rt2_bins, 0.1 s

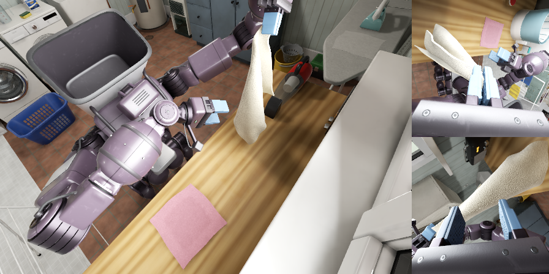R 604 107 342, 45 80 -41, -43 -21 -88, 56. L 632 314 510, 20 -56 -81, -8 -83 55, 3. Camera 879 -204 820, -43 37 -82, 76 64 -11

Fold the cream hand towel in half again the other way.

0 128 128 126 130 131 125 104 130 128 129 130 122 126 246
